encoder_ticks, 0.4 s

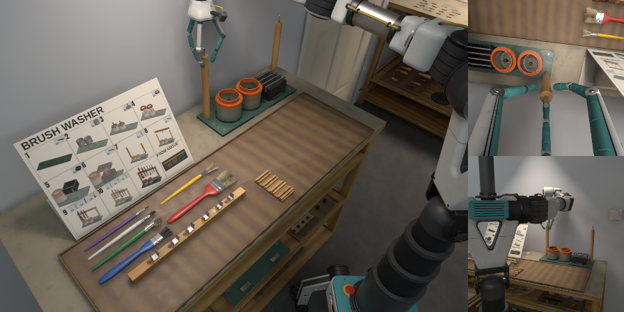R joints 94 52 -76 42 -101 102 147, 642 -518 252, 0 0 -100, 92 38 0, 38, tips 0 -25 200, 22 13 199, -22 13 200. Torso joints 386. Base. Camera 532 499 851, 0 -70 -72, -100 -2 2
3121,2635,1184,2530,895,3212,3722,38,0,-25,200,22,13,199,-22,13,200,386,0,0,2048

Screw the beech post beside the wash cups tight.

3124,2632,1178,2525,899,3211,3393,37,0,-25,200,22,13,199,-21,13,200,386,0,0,2048
